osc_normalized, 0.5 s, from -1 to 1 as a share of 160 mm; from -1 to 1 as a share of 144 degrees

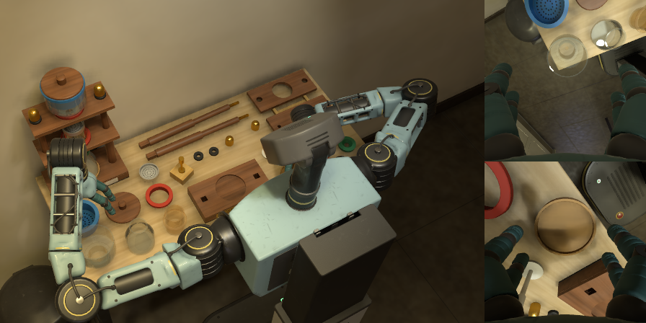R 307 -197 51, 0 0 -100, -76 64 0, 91, tips 19 -54 131, 19 54 131, -19 54 131, -19 -54 131. L 346 406 260, 0 0 -100, -41 -91 1, 112, tips 19 66 131, 19 -66 131, -19 -66 131, -19 66 131. Camera -500 546 1671, 46 -32 -83, -50 -87 6

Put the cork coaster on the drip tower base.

[-0.002, -0.002, -0.050, 0.000, 0.000, 0.000, -0.64, 0.000, 0.000, 0.000, 0.000, 0.000, 0.000, 0.000, 0.000, 0.000, 0.000, 0.000, 0.000, 0.000, 0.000, 0.000, 0.000, 0.000, 0.000, -1.00, 0.000, 0.000, 0.000, 0.000, 0.000, 0.000, 0.000, 0.000, 0.000, 0.000, 0.000, 0.000]
